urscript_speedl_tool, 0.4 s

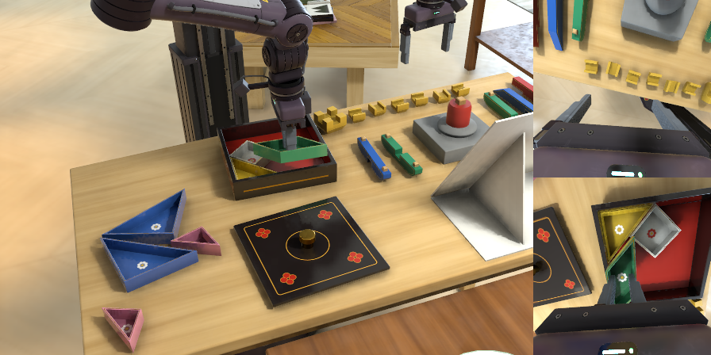R 1 689 1029, 0 100 0, -18 0 98, 22. L 341 654 1350, 0 100 0, -90 0 -44, 110. Base. Camera 1557, -4 60 80, 100 7 0

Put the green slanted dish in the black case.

speedl(in_tool([-0.015, 0.003, 0.025, -0.01, 0.01, -0.06]), a=5) # right
rq_move(192) # right
speedl(in_tool([0.000, 0.000, 0.000, 0.00, 0.00, 0.00]), a=5) # left
rq_move(0) # left
set_base([0.000, 0.000, 0.000])
